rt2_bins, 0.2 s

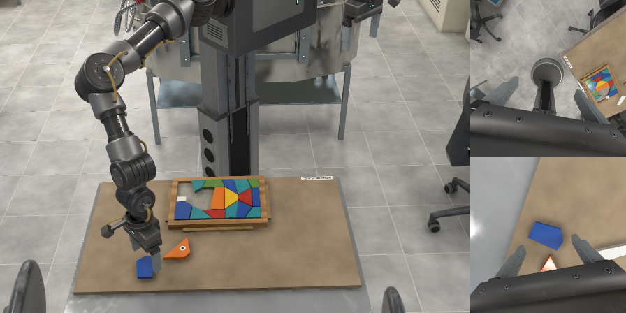R 332 -672 59, 0 1 -100, -100 2 0, 90. L 379 78 437, 0 0 -100, 0 -100 0, 110. Base. Camera 1272 -1156 1172, -60 51 -61, 66 75 -2

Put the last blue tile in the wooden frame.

0 130 125 127 128 128 125 45 128 128 128 128 128 128 0 128 128 128
